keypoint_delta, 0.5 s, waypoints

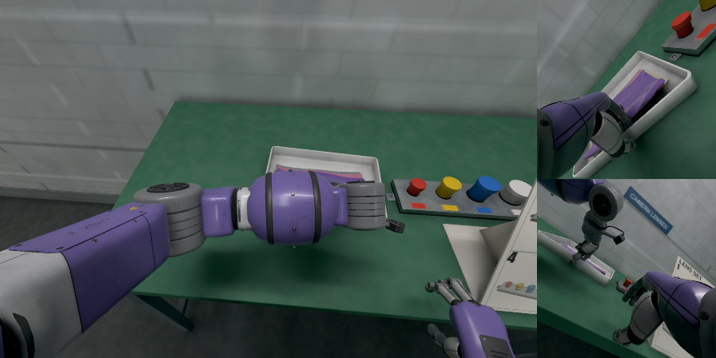R 297 481 99, 10 87 48, 18 -50 85, 52, tips 15 14 124, 24 80 126, 6 81 125, -10 40 66. L 137 511 321, -20 98 3, -16 0 -99, 17, tips 15 -31 124, 24 -62 125, 6 -62 125, -10 -40 66. Base. Head 12 50. Camera 540, 0 77 64, 100 0 0

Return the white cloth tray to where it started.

R500500500499502496501498504t500500500i500500500r500500499 L500500500503500516497500484t500491500i500508500m500510500r500500500
